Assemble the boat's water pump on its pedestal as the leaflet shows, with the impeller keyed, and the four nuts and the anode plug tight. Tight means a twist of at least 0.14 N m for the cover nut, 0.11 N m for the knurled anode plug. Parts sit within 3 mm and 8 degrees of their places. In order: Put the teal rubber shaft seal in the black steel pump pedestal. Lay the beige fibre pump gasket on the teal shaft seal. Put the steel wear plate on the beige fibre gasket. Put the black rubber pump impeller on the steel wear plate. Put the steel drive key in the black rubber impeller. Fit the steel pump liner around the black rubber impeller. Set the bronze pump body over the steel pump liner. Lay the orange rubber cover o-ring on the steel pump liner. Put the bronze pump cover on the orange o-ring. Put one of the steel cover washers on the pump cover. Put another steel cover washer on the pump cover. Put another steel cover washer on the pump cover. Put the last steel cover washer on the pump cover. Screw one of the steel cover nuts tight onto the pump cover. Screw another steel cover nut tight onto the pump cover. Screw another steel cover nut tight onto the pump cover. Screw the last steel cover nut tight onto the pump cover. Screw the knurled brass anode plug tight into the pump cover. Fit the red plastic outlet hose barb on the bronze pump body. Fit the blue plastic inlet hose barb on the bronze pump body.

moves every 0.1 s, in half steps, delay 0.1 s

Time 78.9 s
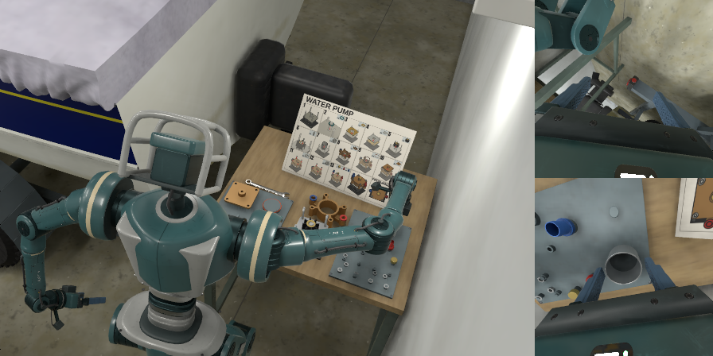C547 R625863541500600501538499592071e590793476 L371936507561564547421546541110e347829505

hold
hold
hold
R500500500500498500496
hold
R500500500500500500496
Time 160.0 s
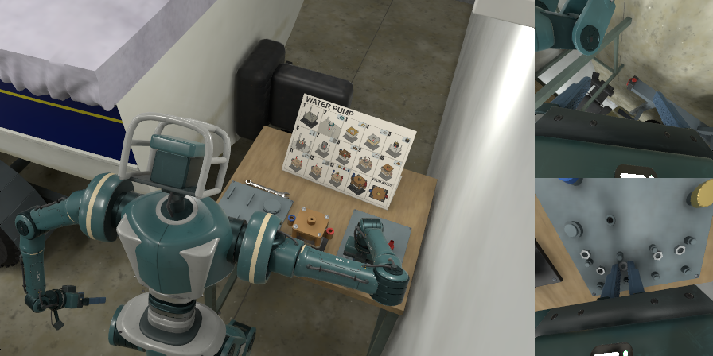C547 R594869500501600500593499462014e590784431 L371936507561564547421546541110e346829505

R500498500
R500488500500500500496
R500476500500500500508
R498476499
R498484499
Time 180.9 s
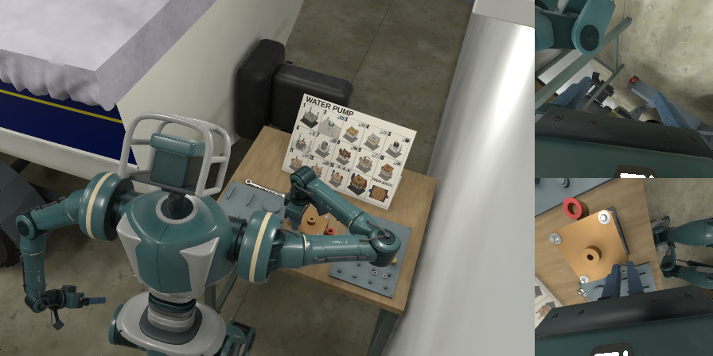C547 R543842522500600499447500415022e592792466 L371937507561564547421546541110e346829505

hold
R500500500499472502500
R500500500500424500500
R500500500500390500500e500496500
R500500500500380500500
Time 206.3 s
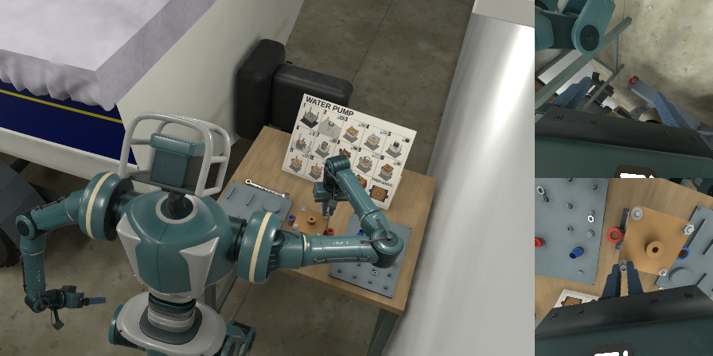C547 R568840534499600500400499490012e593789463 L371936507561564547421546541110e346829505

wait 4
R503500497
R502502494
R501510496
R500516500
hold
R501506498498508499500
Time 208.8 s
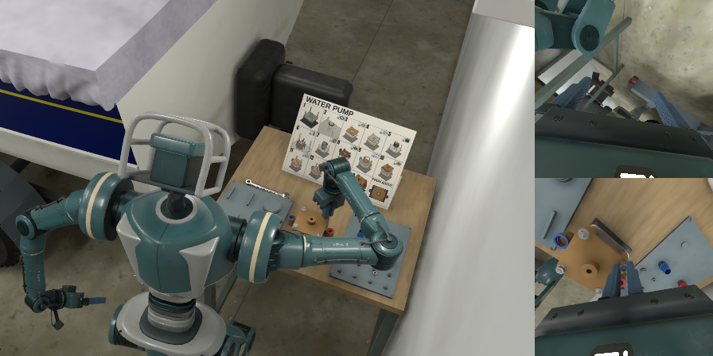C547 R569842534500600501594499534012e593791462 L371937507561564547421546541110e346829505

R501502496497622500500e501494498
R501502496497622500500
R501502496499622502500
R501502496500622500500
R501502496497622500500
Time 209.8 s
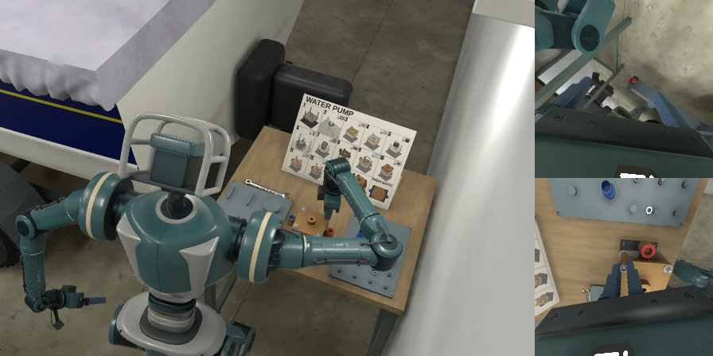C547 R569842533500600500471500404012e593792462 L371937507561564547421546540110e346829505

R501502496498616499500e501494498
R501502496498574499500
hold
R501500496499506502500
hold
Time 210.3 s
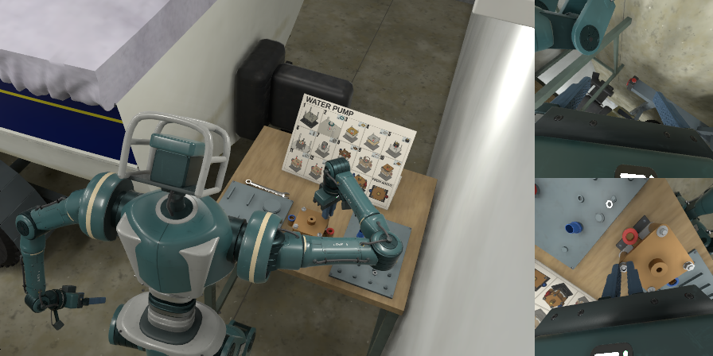C547 R569842533500600500419500442012e593791462 L371937507561564547421546540110e346829505

hold
R501500496498500499514
R501500496498500499511
hold
R500500500
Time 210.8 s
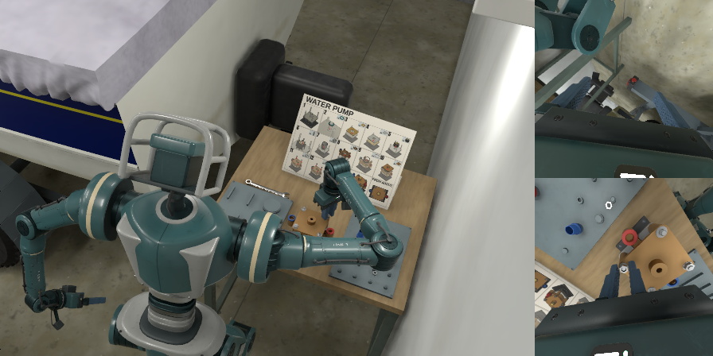C547 R569842532500600499418499443023e593791461 L371936507561564547421546541110e346829505

R500500500500492500500
R502500501500450500500
R502500501500404500500
R500500500500384500500
R500500500500380500500
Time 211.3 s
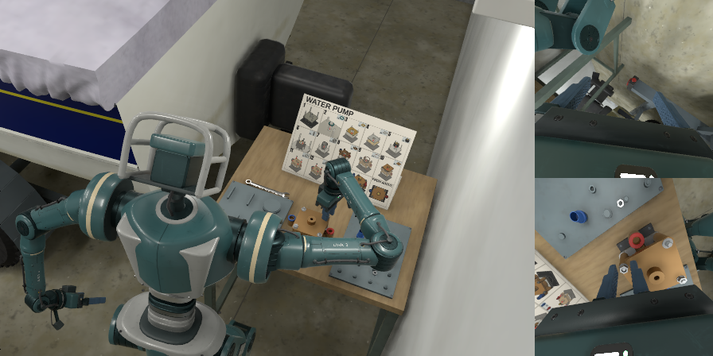C547 R569842533500600499453499412023e593791461 L371936507561564547421546541110e346829505

R500500500500378500500
R500500500500376500500
R498500499500378500500
R498500499500378500500
R500502500500378500500e500492503
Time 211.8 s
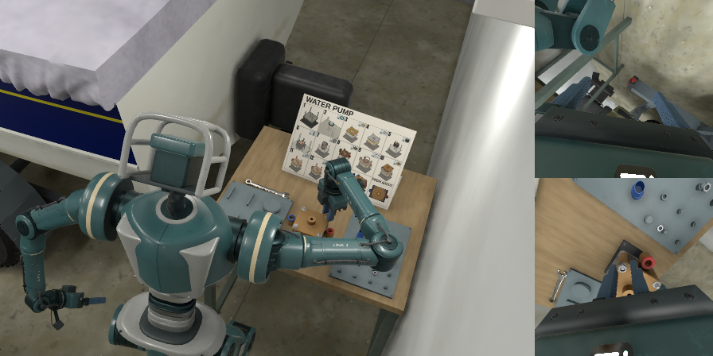C547 R569842533501600500558499419023e593791461 L371936507561564547421546541110e346829505

R502502501500378500500
R502500501500378500500
R500500500500378500500
R500500500500378500500
R500500500500378500500
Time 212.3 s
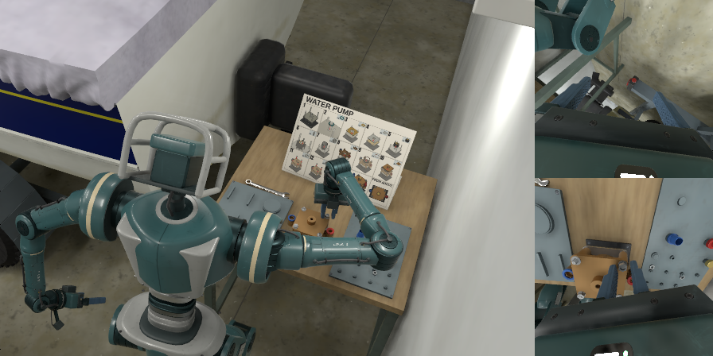C547 R569842533501600500598499517023e593791462 L371936507561564547421546541110e346829505

R499498502500378500500
R499498502500378500500
R500500500500378500500
R501502498500378500500e501494496
R501500498500378500500
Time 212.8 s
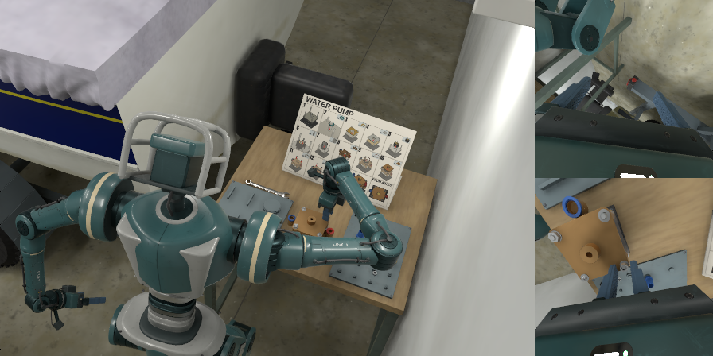C547 R569842533500600501527499596023e593790462 L371936507561564547421546541110e346829505

R501498498499378502500
R500500500499378502500
R500502500500378500500
R500502500500378500500
R500500500500394500485
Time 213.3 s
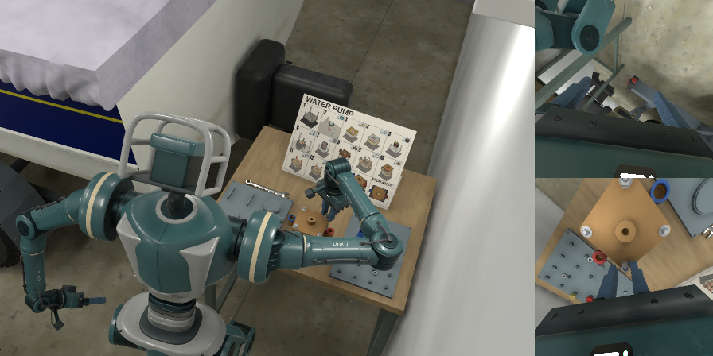C547 R569842533499600500425499567023e593790462 L371936507561564547421546541110e346829505

R500500500500478500500
R500500500500568500500e501494498
R504500498500614500500
R504500498500624500500
R504500498498626499500
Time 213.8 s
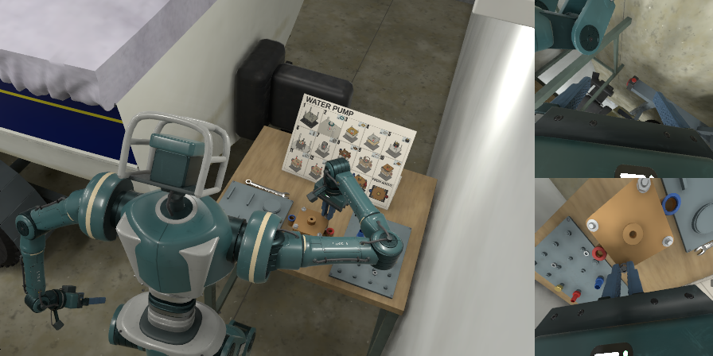C547 R568842533499600501443498582012e593790462 L371937507561564547421546540110e346829505

R505500497498626499500
R505500497498626499500
R507500495498624499500
R507500495498624499500e501496496
R505500494498626499500e500494500
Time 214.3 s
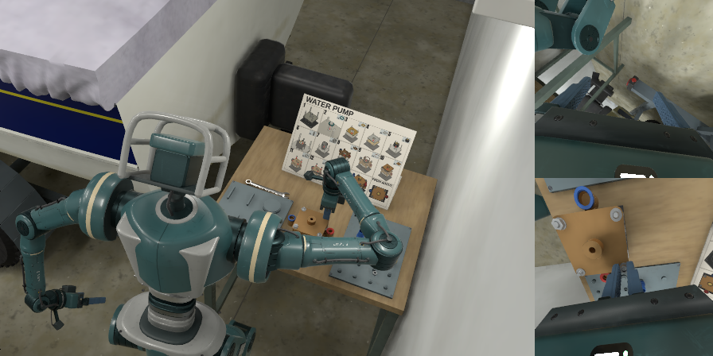C547 R568842534500600502549499587012e593791462 L371937507561564547421546540110e346829505

R505500494497624500500
R504500493497624500500
R504500493497626500500
R502500491497626500500
R502500491497624500500
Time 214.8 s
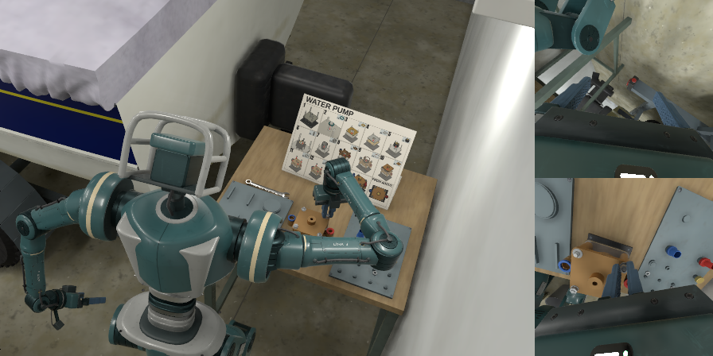C547 R569842534500600502600500493012e593791462 L371937507561564547421546540110e346829505

R501500493497624500500
R501500493497624500500e501496498
R501500493496624502500
R501500493496624502500
R501500493497626500500
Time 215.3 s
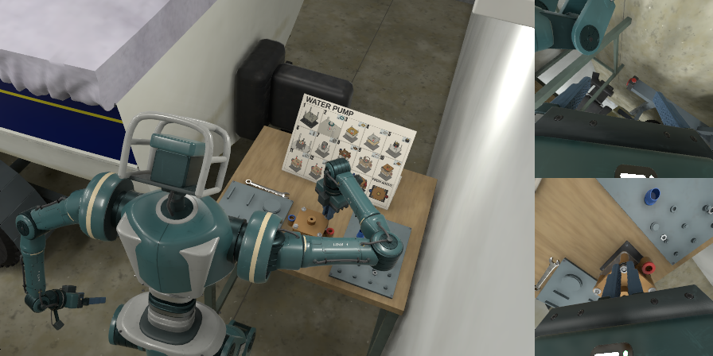C547 R569842533501600500538500407012e593791462 L371937507561564547421546540110e346829505

R499500494497626500500
R498500496497624500500
R498500496499622502500
R498500496499614502514
R497500497499574502511e501492498
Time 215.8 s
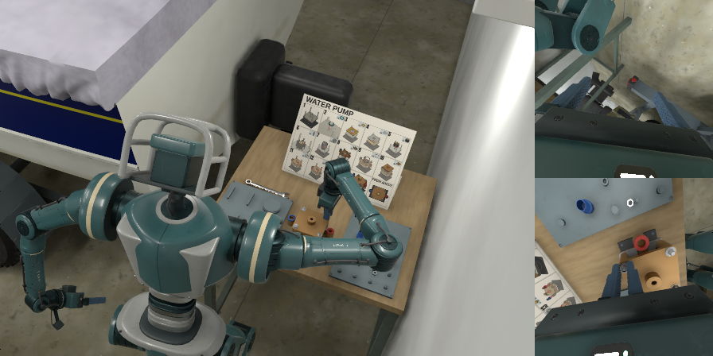C547 R569842533500600500433500426012e593792461 L371936507561564547421546541110e346829505

R498500499500530500500
hold
R500500500500492500500
R500500500499450502500
R500500500500404500500
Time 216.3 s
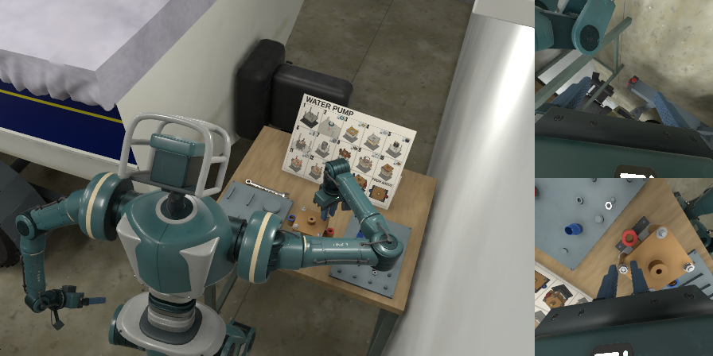C547 R569842532500600499422499438023e593791462 L371936507561564547421546541110e346829505

R500500500500382500500
R500498500500378500500
R500498500500378500500
R500500500500378500500
R500502500500378500500
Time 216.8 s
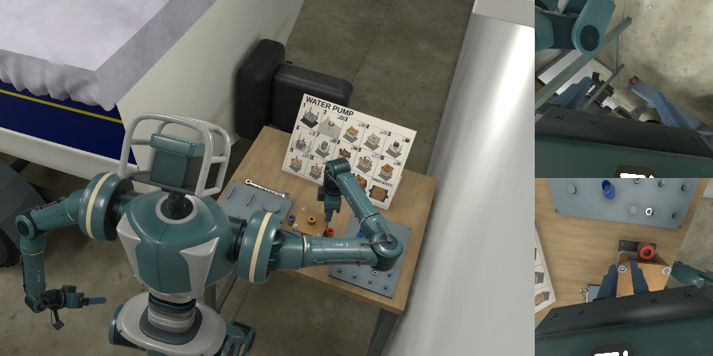C547 R569842532500600499517499402023e593791462 L371936507561564547421546541110e346829505

R502502501500378500500
R502500501500378500500
R500500500500378500500e501492498
R500500500500378500500
R500498500502378501500
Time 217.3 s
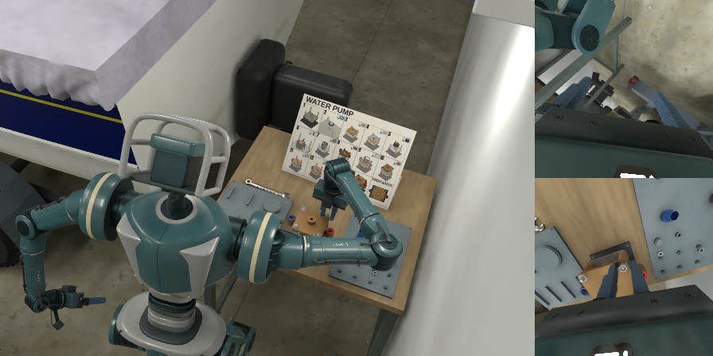C547 R569842533501600500596499473023e593790462 L371936507561564547421546541110e346829505

R500500500502378501500
R501500498500378500500
R501500498500380500500
R500500500500380500500
R500502503500378500500
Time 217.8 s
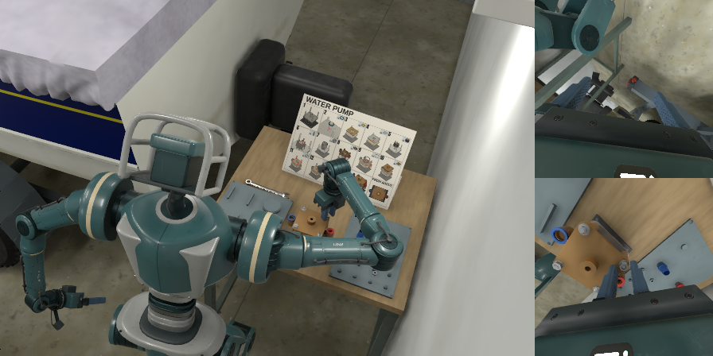C547 R569842533500600501566499575023e593791461 L371936507561564547421546541110e346829505

R500500503500378500500
R499498502500378500500e500492503
R500498500500378500500
R500498500500378500500
R501500498500378500500
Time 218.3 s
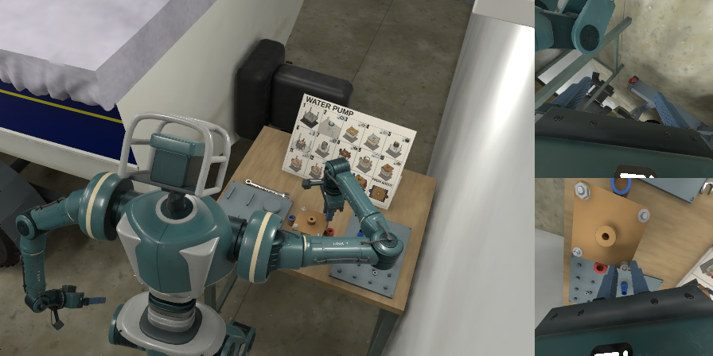C547 R568842533499600501462499592023e593790462 L371936507561564547421546541110e346829505

R500500497500378500500
R500500497500386500500
R498500499500428500500
R500500500500472500500
hold
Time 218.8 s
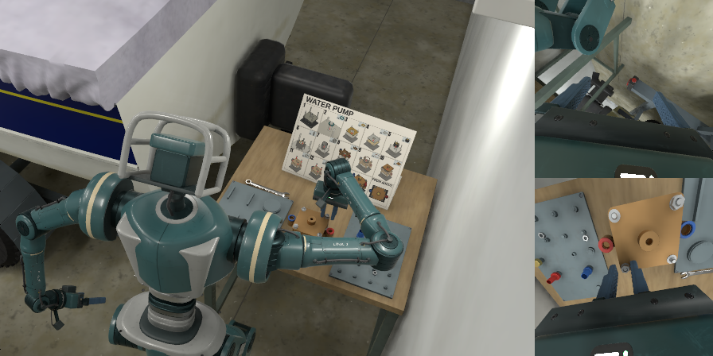C547 R568842532499600500404499529023e593790461 L371936507561564547421546541110e346829505

hold
R500500500500550500485
R500500500500600500500
R500502500500622500500e500494503
R504502501498624499500
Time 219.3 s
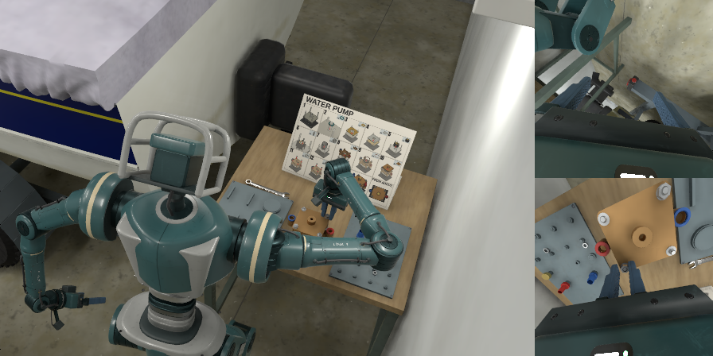C547 R568842533499600501427499568013e593790462 L371937507561564547421546540110e346829505

R506502499500624500500
R504502498500622500500
R504504498500622500500
R503504497498622499490
R503504497498622499500
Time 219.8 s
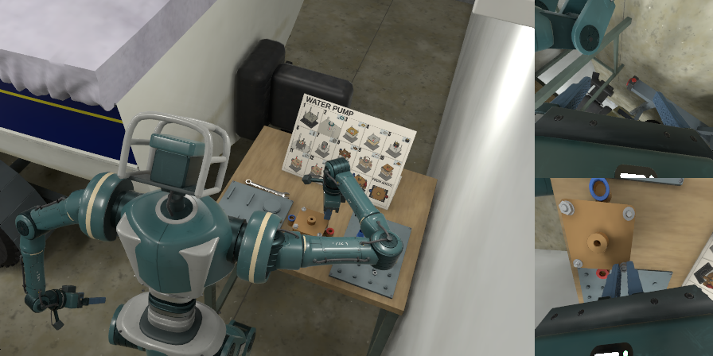C547 R568842534500600502530498596012e593790462 L371937507561564547421546541110e346829505

R504504495497622500500
R504504495499622502500
R504504495498624499500
R502504494498624499500e500496500
R502504494497622500500
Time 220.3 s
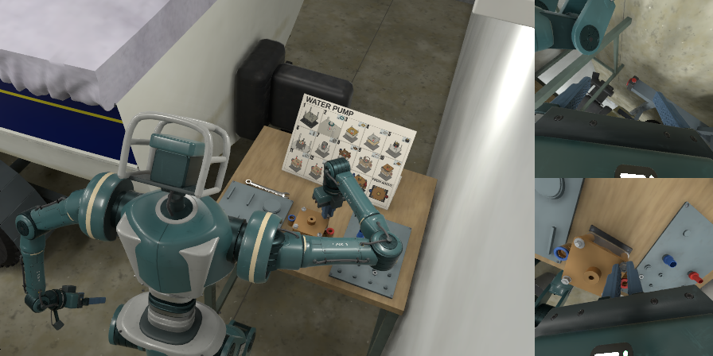C547 R569842534501600501599499515012e593791462 L371937507561564547421546541110e346829505

R501504496497622500500
R501502496497622500500
R501502496499622502500
R501502496499622502500
R501502496499622502500
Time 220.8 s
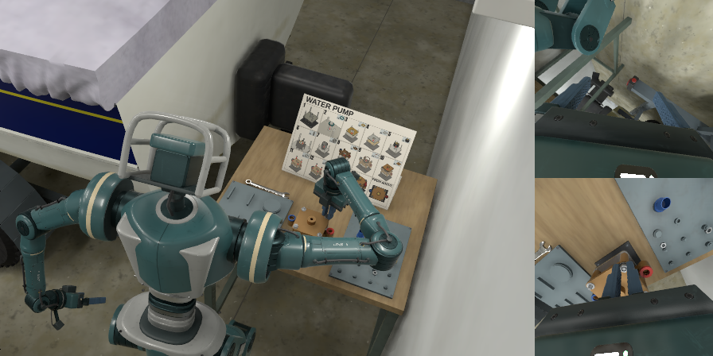C547 R569842533501600500556500417012e593791462 L371937507561564547421546540110e346829505

R499502494497622500500e501494498
R499502494498622499500
R500500497500624500500
R500500497499622502500
R500500497499614502515
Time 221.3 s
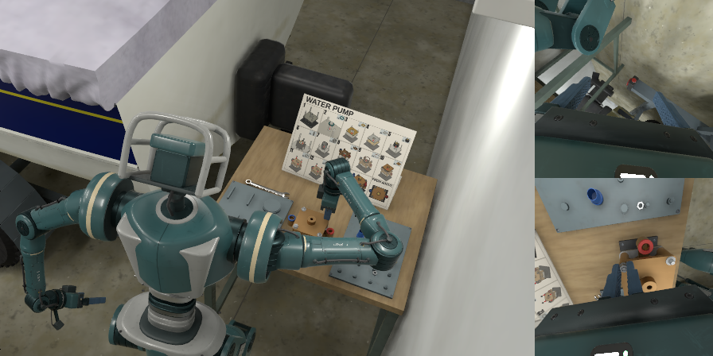C547 R569842533500600499450500413012e593791462 L371937507561564547421546541110e346829505

R501500498499572502511
R501500498500528500500
R500500500
R500500500500492500500
R500500500500448500500
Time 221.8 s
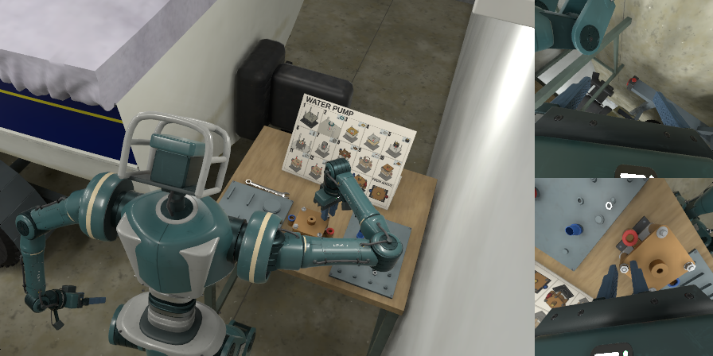C547 R569842533500600499418499443023e593791462 L371936507561564547421546541110e346829505

R498500499500404500500
R498502499500382500500
R500502500500380500500
R500500500500380500500e499496504
R500500500500378500500
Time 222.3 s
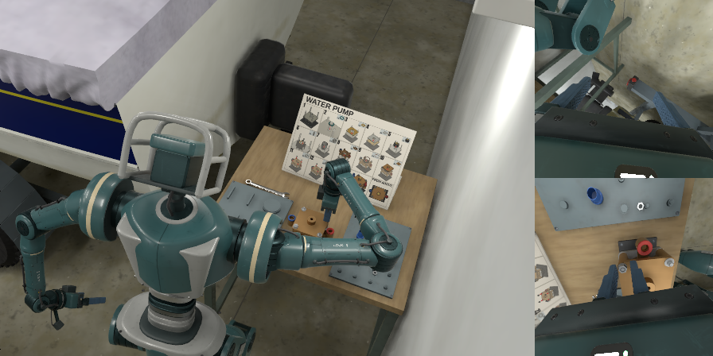C547 R569842532500600499495499400023e593791462 L371936507561564547421546541110e346829505

R500500500500378500500
R502502501500378500500
R502502501500378500500
R500500500500378500500e501494498
R500500500500378500500
